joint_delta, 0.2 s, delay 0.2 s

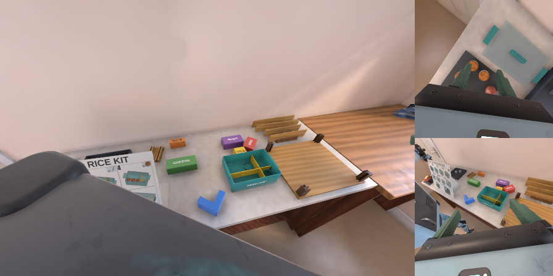R joints 47 72 -11 111 -53 76 -40, 391 -295 1244, 23 83 -50, 97 -26 0, 110. L joints 132 123 -99 61 -116 80 -4, 25 888 998, 13 28 -95, 85 -52 -4, 54. Torso joints 514. Base. Camera 93 30 1445, 68 26 -68, 36 -93 0

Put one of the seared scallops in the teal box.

L572494421367506432470500 B500500500
